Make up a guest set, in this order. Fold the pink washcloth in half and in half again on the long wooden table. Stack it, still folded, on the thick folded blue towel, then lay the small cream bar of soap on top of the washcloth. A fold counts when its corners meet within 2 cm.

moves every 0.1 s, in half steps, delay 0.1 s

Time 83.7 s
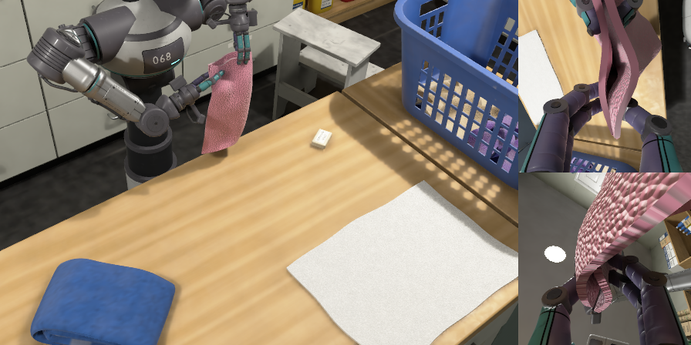C545 R490708532578469555468556577004t500492598i508507598m492505598e413687513 L502703539511592462472540587002t500510597i508496596m492497597e493661611

hold
hold
hold
R489500525496494504500 L487502526500500502500e527504527
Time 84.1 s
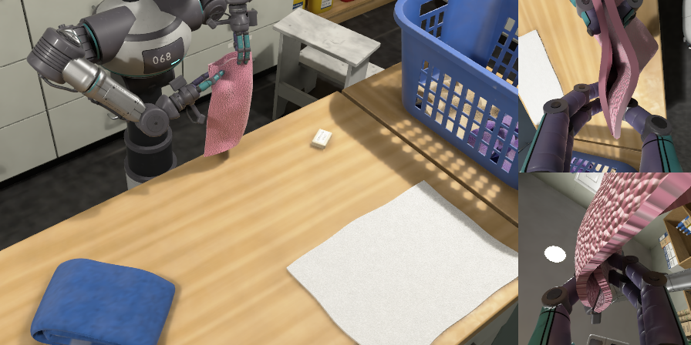C545 R490708532578469555468556577004t500492598i508507598m492505598e413687513 L502703539511592462472540587002t500510597i508496596m492497597e493661611

R475500551493490507500 L475502551e552510551
R470500562491488507500 L471502564498500502500e556516556
R470506560493490507500e492478515 L472508559e548520549
R473522549 L473522549e536518536
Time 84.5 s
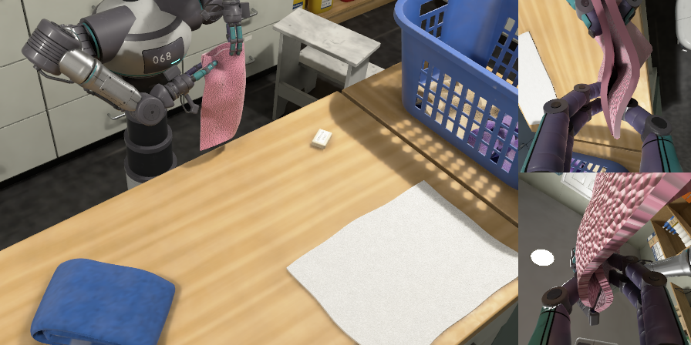C545 R484709543575476562459558571003t500492598i508507598m492505598e410683515 L496704550510591461472540587002t500510597i508496596m492497597e504664621

R478538539 L476538539e527516523
R486552524 L484554524e527516507
R493562511 L493562513e531518493
R498566502 L498564504e534520480
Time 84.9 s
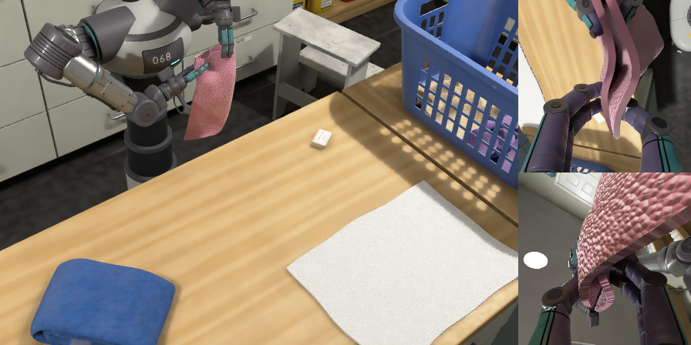C545 R481720549574477563459558570003t500492598i508507598m492505598e414688512 L493715556510591461472540587002t500510597i508496596m492497597e510667623

R502564498 L500564498e533520474
R507556489 L505558489e531520467
R512546479 L510546481e526520463
R518528464 L516530466e516516462
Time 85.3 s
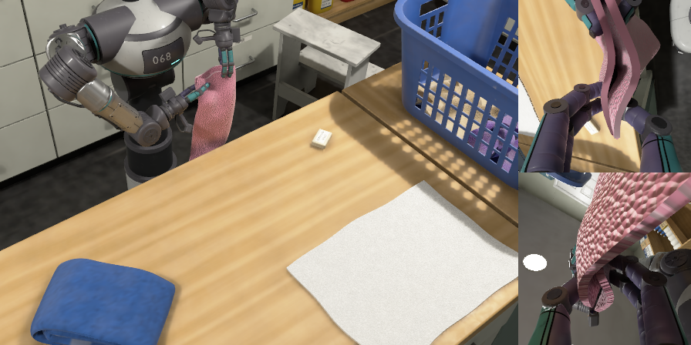C545 R483733546574477563459558570003t500492598i508508598m492505598e419697509 L495727553510592461472540587002t500510597i508496596m492497597e517672617

R521514453 L521516453e508512461
R523506449 L523508449
R523504449 L523504451
R521502451 L521504451
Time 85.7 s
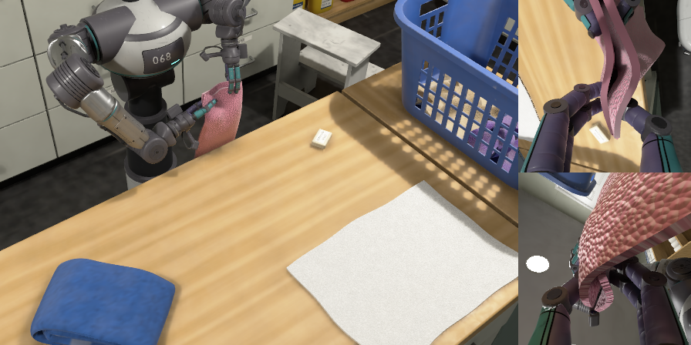C545 R487734536574477563459558570003t500492598i508508598m492505598e422699509 L499729544510592461472540587002t500510597i508496596m492497597e518674609

R521502451 L519502452
R519502450 L519502452
R519500450 L519502452
R519500452 L519502452
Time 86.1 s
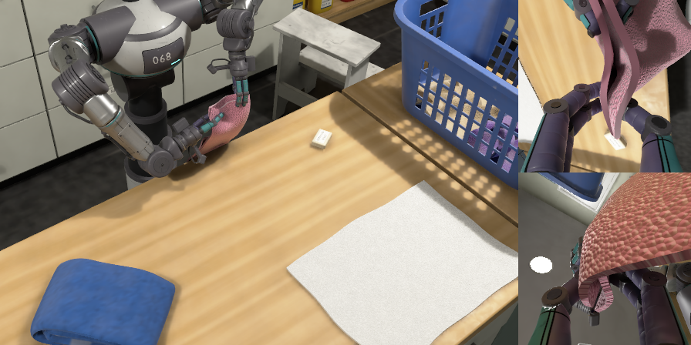C545 R491735526574477563458558570003t500492598i508508598m492505598e424703508 L503730533510592461472540587002t500510597i508496596m492497597e517676600

R521500451 L519502452
R521504451498500498500 L519502452498500498500
R519506452496500498500 L519504454494500499500
R519506454492502497500 L519508456490502497500
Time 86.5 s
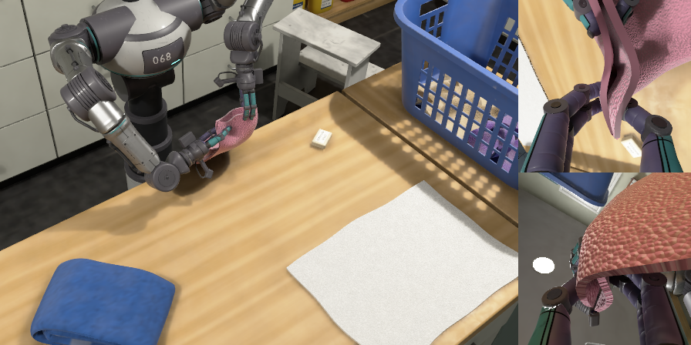C545 R496736514574478564459560569003t500492598i508508598m492505598e428708508 L508731521510590459472543586002t500510597i508496596m492497597e516680593

R519506456487504495500 L518510458487502495500
R518508458485502494500 L518510458487502493500
R516508462485502494500 L516510462485502494500
R512504477 L510506479
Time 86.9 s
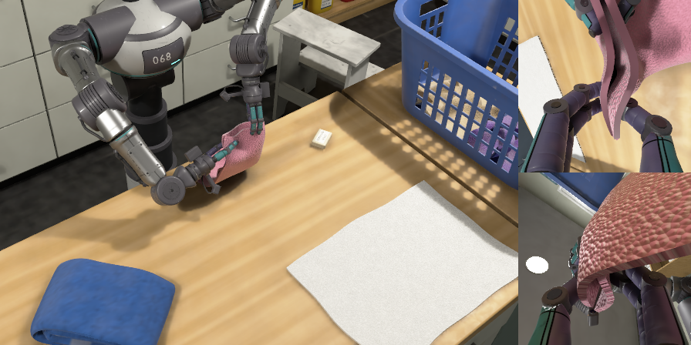C545 R500738506574481565462568563003t500492598i508508598m492505598e432715510 L512733513513586450475552582002t500509597i508496596m492497597e515683588

L503502494496500498500
hold
hold
hold
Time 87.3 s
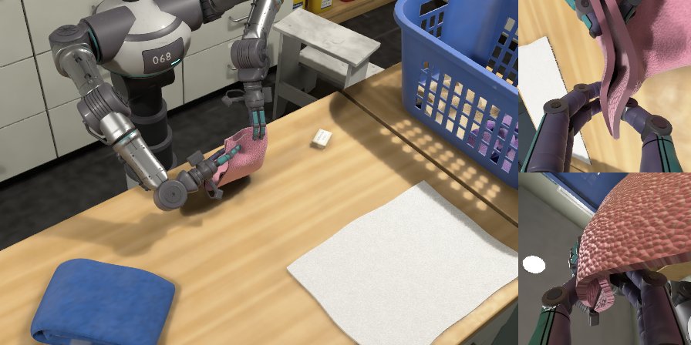C545 R500738505574481564463568563003t500492598i508508598m492505598e433717510 L512733513514585449475553581002t500509597i508496596m492497597e515683588

hold
R497472508504502500500 L497472508504500500500
R494446519510504499500 L494444517508500501500
R491436529512504499500 L489432525510498501500
R490438533512502499500 L487434528510498501500e494480519
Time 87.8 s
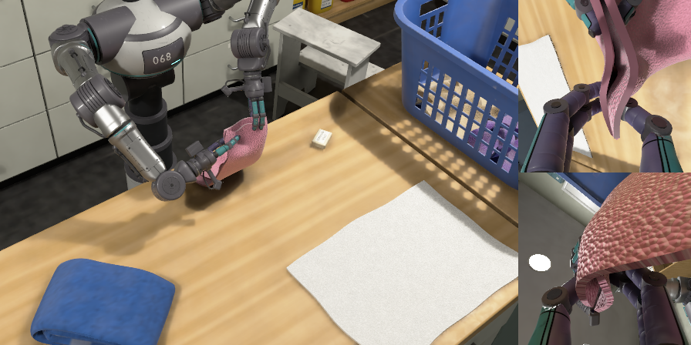C545 R499729509575477562464565567003t500492598i508508598m492505598e429708509 L511724516514587453474549584002t500509597i508496596m492497597e514680590

R488440538512502499500e474442505 L485438532510500501500
R484444542512500499500e475444509 L484440536510500501500
R483448548512500499500 L482440542508498499500
R482450552510498499500 L479444547508498499500
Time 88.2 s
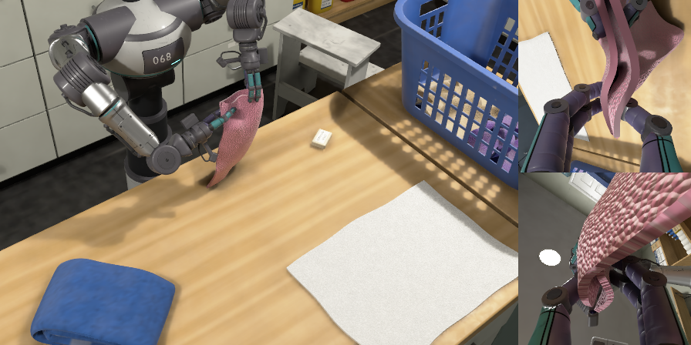C545 R496717517576471559465559573003t500492598i508507598m492505598e423696510 L507711523514590459474543586002t500510597i508496596m492497597e512675595

R478456559508498499500 L477448551510498499500
R475462563508498499500 L474454555510498499500
R467476566508498499500 L466466560508498499500
R461490567508498499500 L459480565508500499500
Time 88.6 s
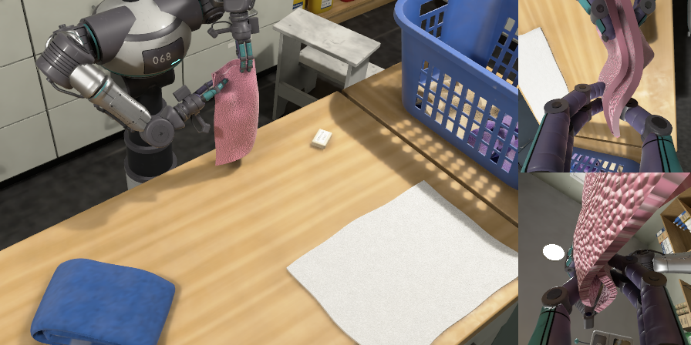C545 R490709530575467558465554576003t500492598i508507598m492505598e415688512 L502701535515593465473538589002t500510597i508496596m492497597e509670603

R459502567506500499500 L455492565508500499500e496486541
R459510563504500500500 L454500561506498501500
R462522554504498500500 L456512557504498502500
R469536544 L461524550e509500525
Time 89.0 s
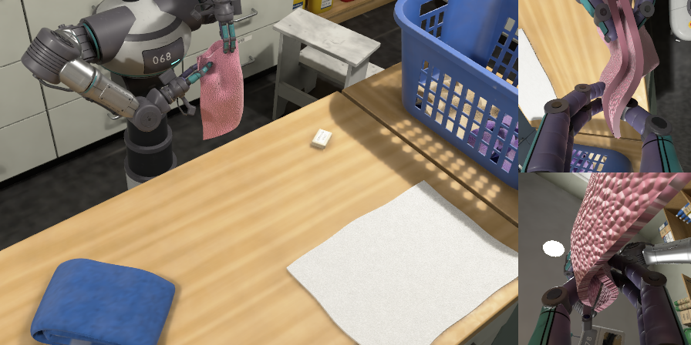C545 R481711543574465557465551578003t500492598i508507598m492505598e410688512 L492702548515594469472534590002t500510597i508496596m492497597e508667612

R477552527 L472542535502500500500e517508510
R487562511 L482558518e512508501
R494566503 L490566505e507506493
R498566498 L496566498e507508487
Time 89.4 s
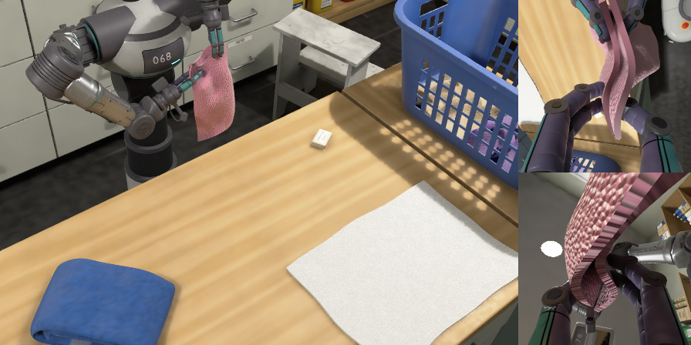C545 R478725547574464557464551578003t500492598i508507598m492505598e414696508 L488715553515594470473533590002t500510597i508496597m492497597e511668613

R505558487 L501560492e506508479
R509548475 L506554483
R516530462 L514536466
R521514453 L519518454
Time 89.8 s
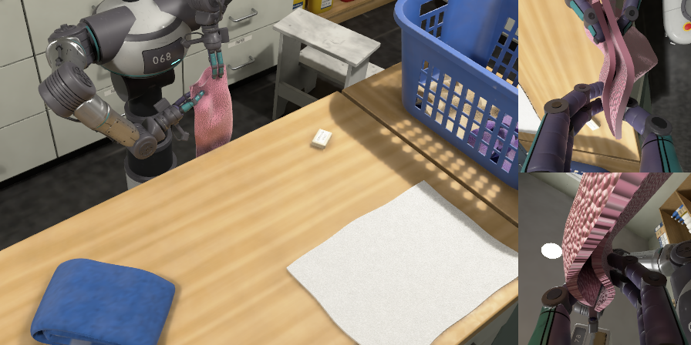C545 R480734542574464557464551578003t500492598i508507598m492505598e418704506 L489724549515594470472533590002t500510597i508496597m492497597e512670607

R525504449e514502502 L523508449
R523502449 L523504449
R523502449 L523504449
R523502449 L523504449
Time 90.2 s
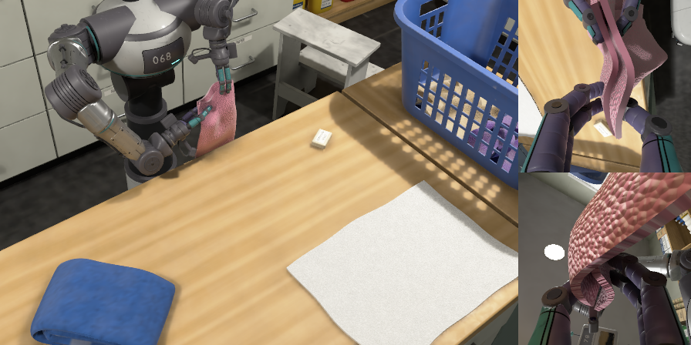C545 R485735530574465557464551578003t500492598i508507598m492505598e420705507 L495725537515594470472533590002t500510597i508496596m492497597e512672599

R523502449 L521502449
R521502451 L521502449
R521502451 L521502449
R521502451 L521502449
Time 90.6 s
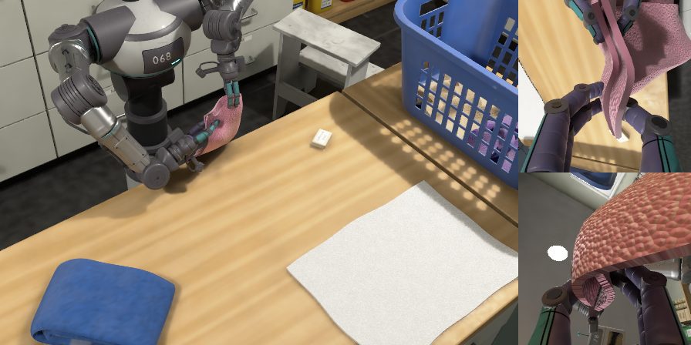C545 R490736519574465557464551578003t500492598i508507598m492505598e423708507 L499726526515594470472533590002t500510597i508496597m492497597e511676592

R521502451498502498500 L521504451498500498500
R521504451494502497500 L521506453496502498500
R521506451490504497500 L519508454490502497500
R519506454485504496500 L517508456485504494500
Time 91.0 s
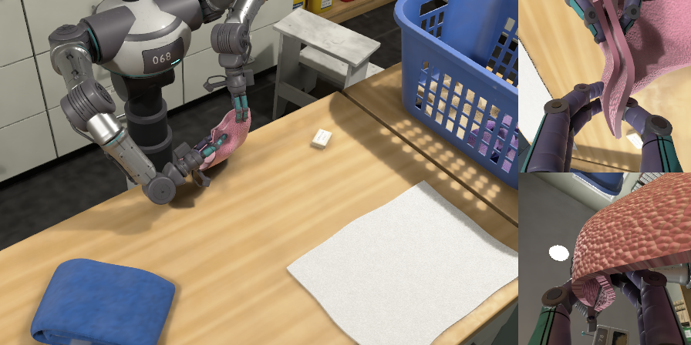C545 R494737509574466558466556575003t500492598i508507598m492505598e427714507 L504727515517592465474538589002t500510597i508496597m492497597e509680585

R517506456483504492500 L516508458481504492500
R516506460483504492500 L514510462481504492500
R512504477489504495500 L509506475487504495500
hold
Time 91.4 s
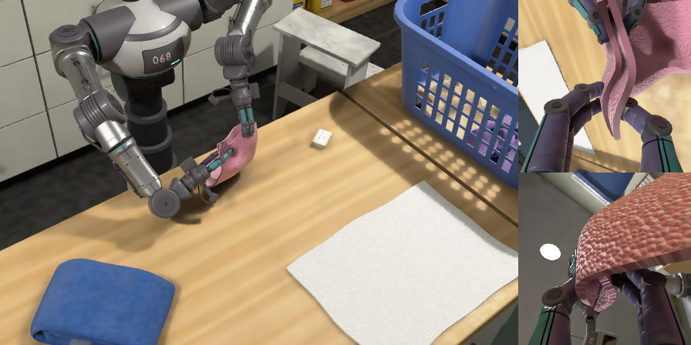C545 R497738502574469560470565570003t500492598i508507598m492505598e431721509 L507729509519587455478548585002t500509597i508496597m492497597e509683582

hold
R500498500
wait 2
R499482506500500502500 L499484508
R496456517500498504500 L496458519502498504500e506488517
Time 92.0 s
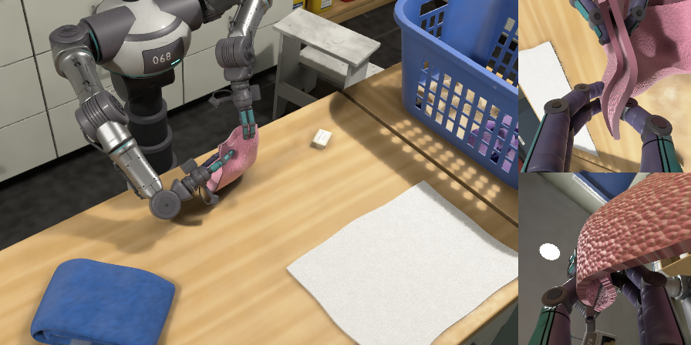C545 R497737502574469560470565570003t500492598i508507598m492505598e431720509 L507728509519587455479548585002t500509597i508496597m492497597e509682583

R491440527501496506500 L493442529505498506500
R490436533501496508500 L494438535505498506500
R490438537503496506500 L492442539505498506500
R488442541503496506500e477432511 L491446545507500505500
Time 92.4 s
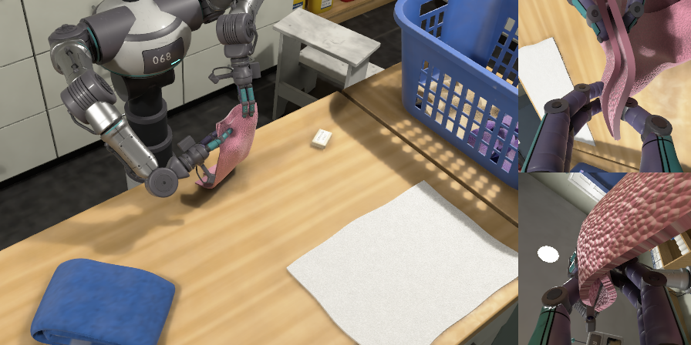C545 R495724509574472561465562570003t500492598i508507598m492505598e425704508 L505715516516589458475545586002t500509597i508496597m492497597e509677588

R487444548505498506500 L491448549507500505500
R487446552507498505500 L490450553507498505500
R486452558507498505500 L486454560507498505500
R485456562507498505500 L485462566509498505500
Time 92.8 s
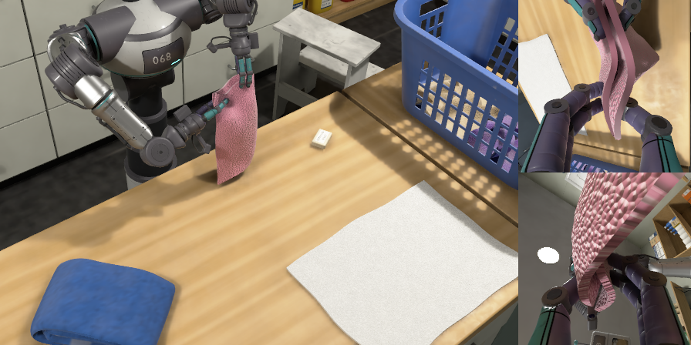C545 R492713520574472561462558572003t500492598i508507598m492505598e419692511 L503705527513592462473540588002t500510597i508496597m492497597e510672597

R481466566 L481472568e512486551
R476478571502500502500 L476486571504500502500
R472492573502500502500 L472498571
R468502572e479482510 L468504572
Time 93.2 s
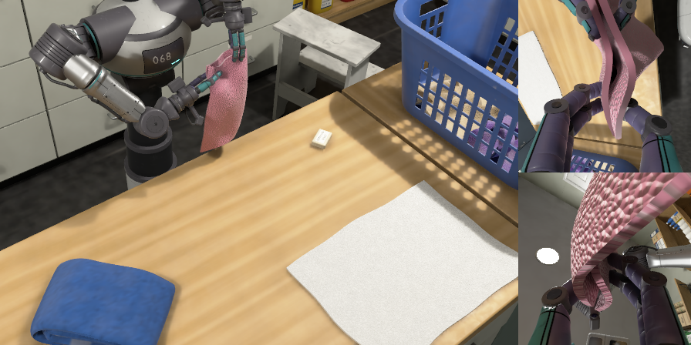C545 R486708537574472561460555574003t500492598i508507598m492505598e413685514 L497701544512593465472537589002t500510597i508496596m492497597e512669609

R467514564e487490505 L467516564
R468526554 L469530552e515508531
R474540539 L476546535e522514514
R482556524 L484558520e517512504
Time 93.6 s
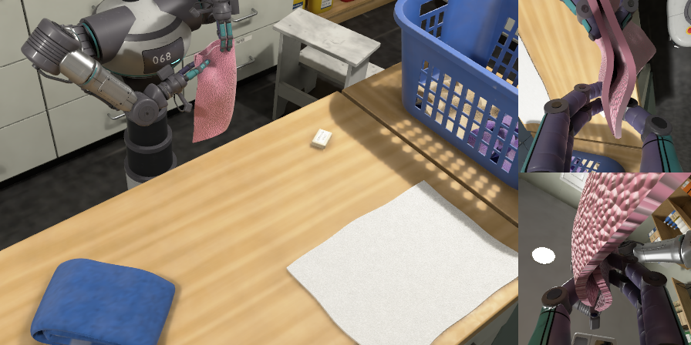C545 R480715547574472561460555574003t500492598i508507598m492505598e411685514 L491709554512593465472537589002t500510597i508496596m492497597e514670616

R491564513 L493564509e512510497
R498566504 L498566502e511508491
R503564494 L504562496e510508483
R507560487 L507558487
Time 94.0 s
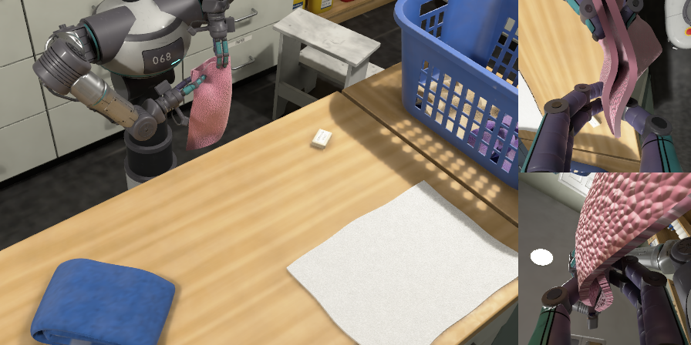C545 R479727548574472561460555574003t500492598i508507598m492505598e417694509 L491721554512593465472537589002t500510597i508496596m492497597e517672614

R513544474 L513542472
R520524460 L520522458
R523510449 L523510449
R522504447 L523506449
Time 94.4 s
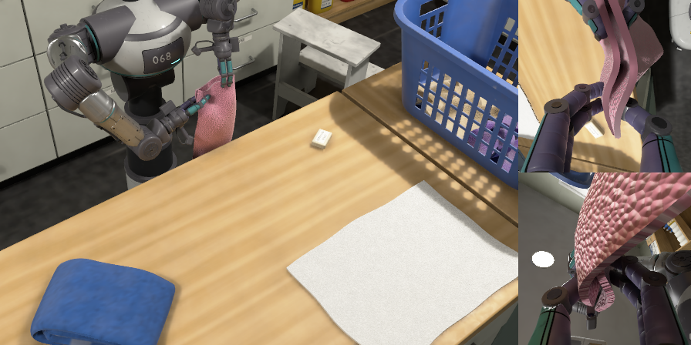C545 R483734540574472561460555573003t500492598i508507598m492505598e420700508 L495727546512593465472536589002t500510597i508496596m492497597e517674607

R523504449 L521504449
R523502449 L521504451
R521502449 L521502451
R521500449 L521500451
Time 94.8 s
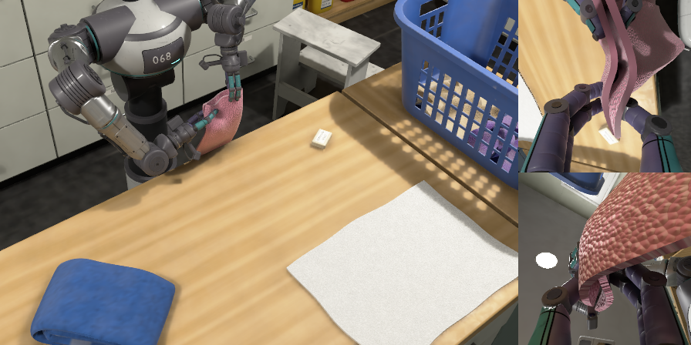C545 R488735529574472561460555573003t500492598i508507598m492505598e422703508 L499728535512593465472536589002t500510597i508496596m492497597e517676600

R521500449 L519502450
R521500449 L519502450
R521502449 L521502451498500500500
R521504451498502498500 L521504453496500498500
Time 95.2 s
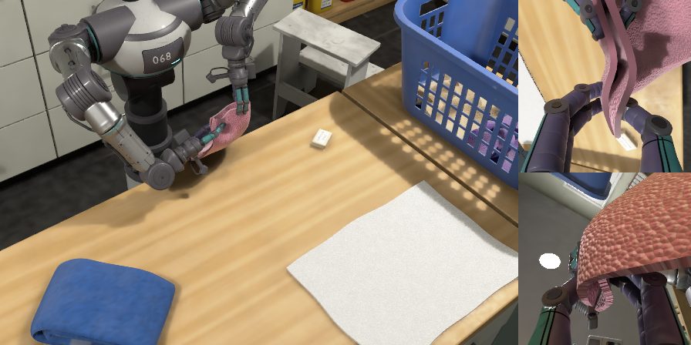C545 R492735518574472561460555573003t500492598i508507598m492505598e426707508 L504728525512593465472537589002t500510597i508496596m492497597e515680592

R521506451492502497500 L519506454494502497500
R519506454487502495500 L517510456489502495500
R519508456485504494500 L518512458485502494500
R518508458483504492500 L518510460481502492500e502518484
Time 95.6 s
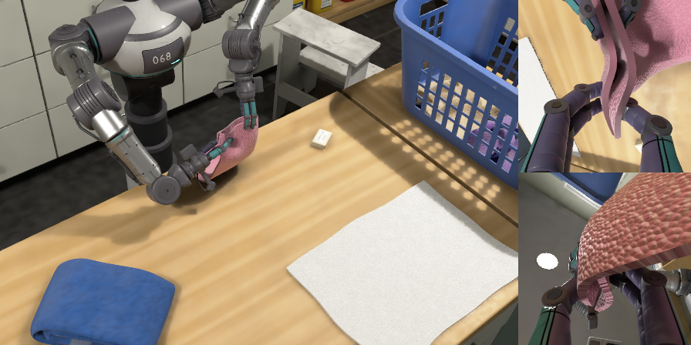C545 R497737508574475562463562569003t500492598i508507598m492505598e430714509 L508730515514590458474544586002t500510597i508496596m492497597e514683586

R513506468487502493500 L511508471485502494500
R506502485 L505504487
hold
hold
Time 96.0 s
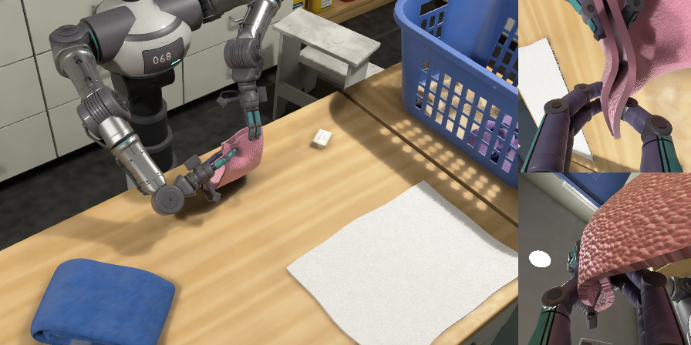C545 R498738504574476563465567566003t500492598i508507598m492505598e433719510 L510731511516586452476550583002t500510597i508496597m492497597e514685585

hold
hold
R500508496486502500500 L500512498488500497500
R499516490472502499500 L502526496473500495500
R499520488466500498500 L499532494469500495500
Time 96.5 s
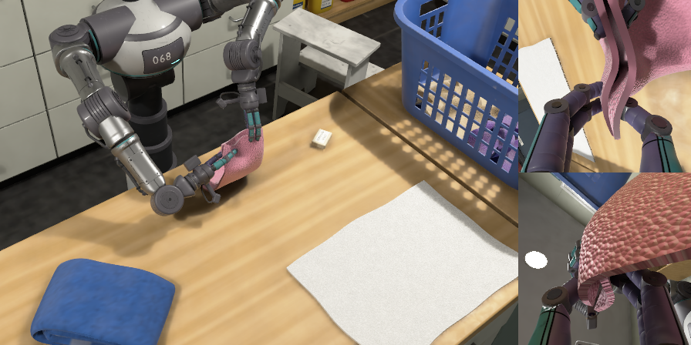C545 R498740502574484565466575557003t500492598i508508598m492505598e433719510 L510735510518579442477561576002t500509597i508496597m492497597e515684586

R499520488464498498500 L497532494469500495500
R499520488466498500500 L498534496469500495500e500504498
R501520488466496498500 L498534496469500495500
R501520488466494498500 L500534496469500495500
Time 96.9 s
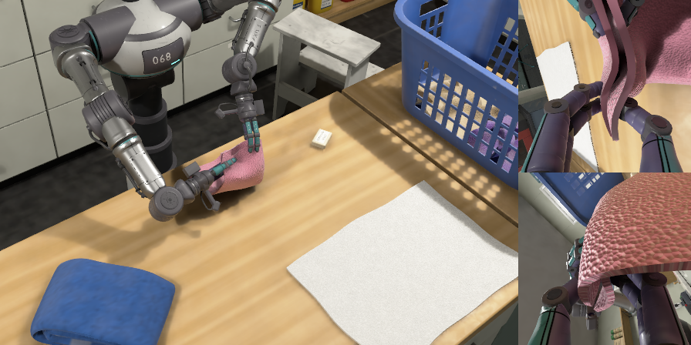C545 R498745500573498569466586538003t500493598i508508599m492505598e435724511 L510741509521566428480575563002t500509597i508495597m492497597e516685586

R499518492468494497500e518556518 L499530494469500495500
R498510496480496498500e512538515 L498516496480500498500
R498504498 L498504498
hold
